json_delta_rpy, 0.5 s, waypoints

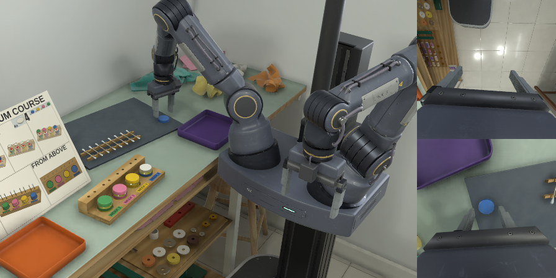R 8 -571 45, 0 0 -100, 98 -19 0, 55. L 396 203 264, 0 0 -100, 0 100 0, 110. Base. Camera 1292 570 977, -69 -50 -52, -61 79 5

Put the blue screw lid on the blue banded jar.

{"right": {"position": {"x": 1.5, "y": 1.5, "z": -27.4}, "rotation": {"roll": -0.2, "pitch": -0.1, "yaw": -0.1}}, "left": {"position": {"x": -0.2, "y": 0.1, "z": -0.2}, "rotation": {"roll": 0.0, "pitch": 0.1, "yaw": 0.0}}}
